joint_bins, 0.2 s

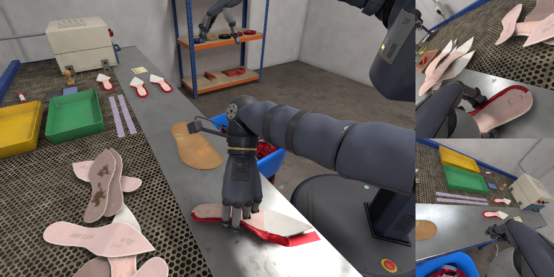R joints 109 15 -93 85 -107 81 -107, 601 12 267, 0 0 -100, 100 0 0, 96, tips 15 -12 123, 21 106 124, 4 106 125, -13 107 122, -28 104 102. L joints 60 68 -76 105 51 -107 136, 445 466 15, 0 0 -100, 19 -98 0, 32, tips 15 -24 124, 23 -71 125, 6 -71 125, -10 -40 64, -21 -39 58. Torso joints 534. Camera 381 769 447, 28 -76 -59, -95 -32 -4

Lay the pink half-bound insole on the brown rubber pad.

128 128 128 128 128 128 128 255 128 128 128 128 128 128 128 128 128 128 128 128 128 128 128 128 128 128 128 128 128 128 35 128 128 129 128 131 128 128 129 127 128 128 126 128 128 126 128
